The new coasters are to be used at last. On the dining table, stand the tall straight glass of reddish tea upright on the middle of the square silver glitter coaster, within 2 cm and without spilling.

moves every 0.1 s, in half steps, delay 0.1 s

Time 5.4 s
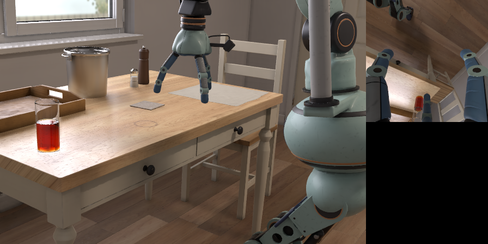C516 R508562537499600499441499419142t500418647i571541647m429541647e563452585

hold
R492500504
R479500506500500503500t500501500i499500500m501500500
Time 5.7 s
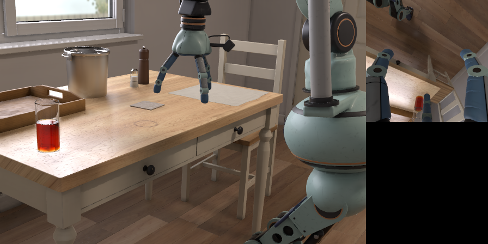C516 R507562538499600499441499419142t500418647i571541647m429541647e563453586

R456502512499498507500t500503501i496498501m504498501
R431502520499496510500t500509503i488493504m512493504
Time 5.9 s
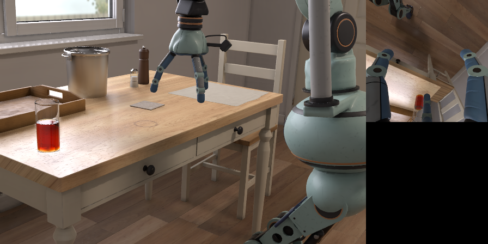C516 R503562539497600499442497419142t500419647i569540647m431540647e561453586

R414502524498496512500t500504501i495497502m505497502
R403502528497496513500t500512503i484491504m516491504
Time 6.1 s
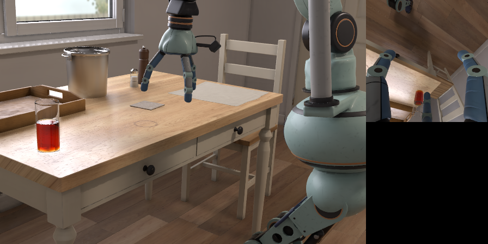C516 R493563541493600498443495418131t500425649i563536649m437536649e558456586

R400502529498496514500t500500498i502501497m498501497
R397502529498496514500t500497499i505503498m495503498
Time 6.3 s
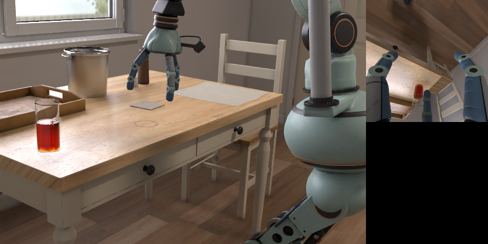C516 R482563544488599498445492417119t500429649i557533650m443533650e554459587

R397502529497494516500t500502500i498499500m502499500
R399502530499494517500t500501499i503502499m497502499
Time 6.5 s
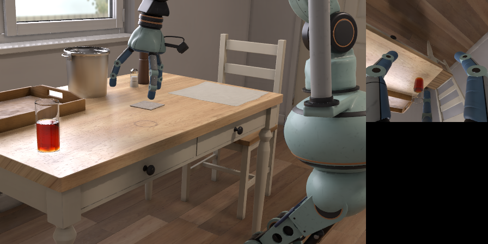C516 R471563548484599496447488416131t500425648i563536649m437536649e549462587

R399502530499496517500t500507500i492495501m508495501
R397502529497496516500t500502498i502501497m498501497
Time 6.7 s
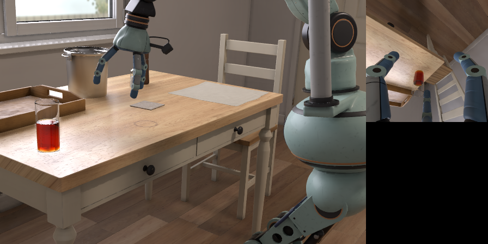C516 R463563550479598496449486415125t500429648i561535649m439535649e547464588

R397502529498496514500t500502499
R397502529500496516500t500501499i501501498m499501498
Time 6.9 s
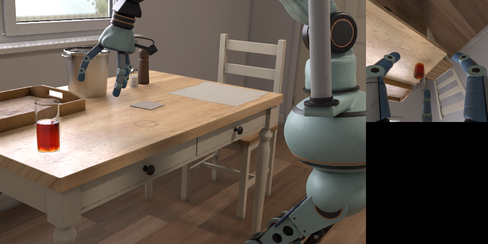C516 R451563553475597494451482415121t500431647i559534648m441534648e542469588

R397506529499496517500t500502499i498499499m502499499
R399510527497496516500t500505500i492496501m508496501
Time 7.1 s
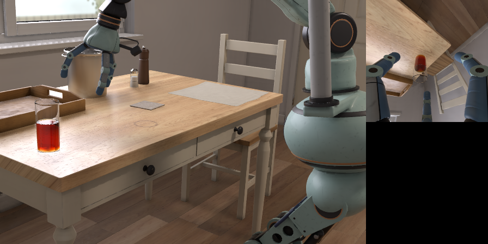C516 R440563556470595494453480414122t500432647i560535647m440535647e537474589

R406514525497496516500t500513501i483490502m517490502
R418518523498496514500t500504501i495497501m505497501
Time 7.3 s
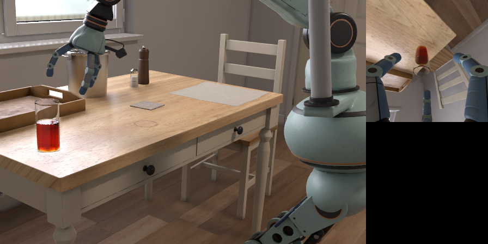C516 R427565560464593492456476413108t500437647i553531648m447531648e530485590

R438518518498496512500t500508500i489493500m511493500
R458516512499498507500t500495499i507504498m493504498
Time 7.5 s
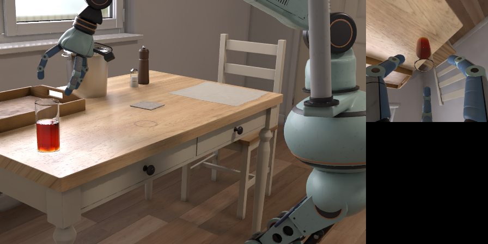C516 R420567562461592491459474413099t500441648i549528648m451528648e526492590

R478510505
R492504501500500503500
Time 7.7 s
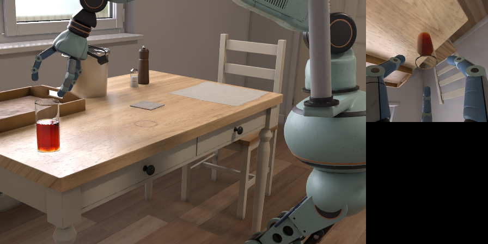C516 R417568563460591491459473413105t500438647i552530647m448530647e525495590

hold
hold
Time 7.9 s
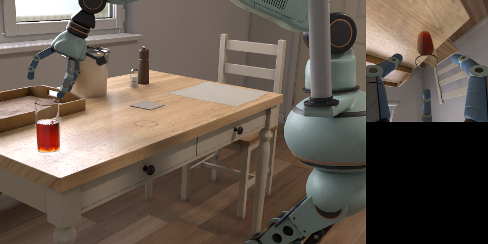C516 R417568563459591491459473413111t500436647i555532647m445532647e525496590

hold
Rt500502500i499499500m501499500
R497512500t500506500i496497501m504497501
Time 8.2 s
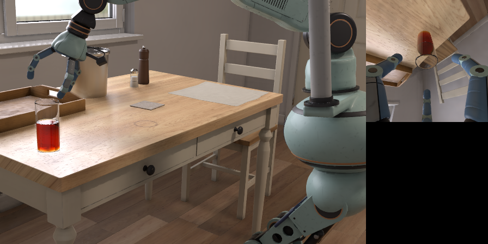C516 R417568563459591491459473413112t500436647i555532646m445532646e525495590

R493528499t500511500i490494501m510494501
R486550498t500504500i495497500m505498500
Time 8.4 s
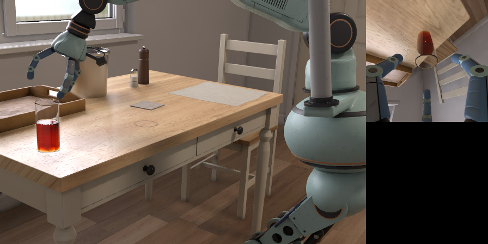C516 R416570563459591491459473413106t500440647i553530647m447531647e524498590

R483566499i497498500m503498500
R484568500t500498500i498499500m502499500
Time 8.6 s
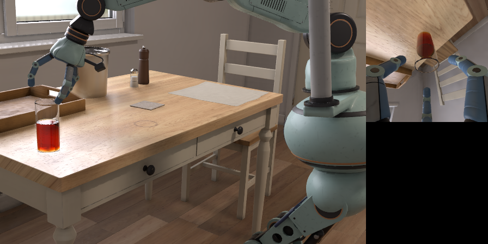C516 R415574563459591491459473413096t500445647i548528647m451528647e523500589

R486558498t500506500i496498500m504498500
R488540498t500503500
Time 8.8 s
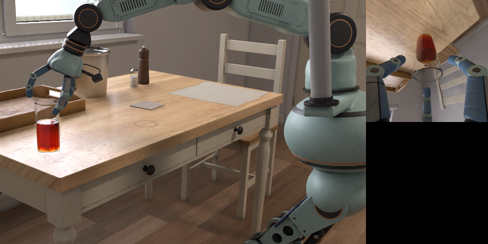C516 R413583563459591491459473413096t500443647i548527647m452528647e521509589

R493526499t500504500i496498500m504498500
R497512500t500502500m503498500
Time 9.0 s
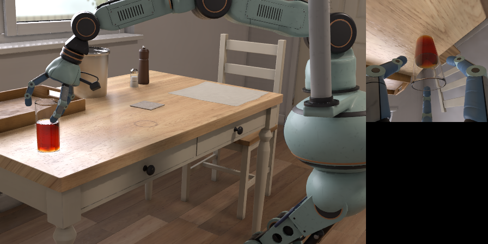C516 R412587563459591491459473413089t500447647i545526647m455526647e520513588

Rt500503500
Rt500503500
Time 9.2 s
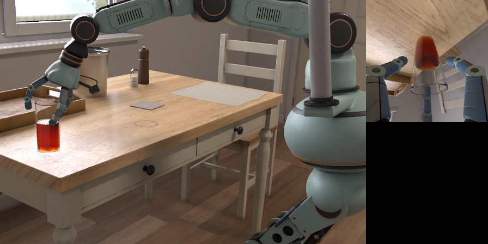C516 R412588563459591491459473413087t500447647i544525647m456526647e520513588

Rt500505500i493496499m506496499
Ri496498500m504498500
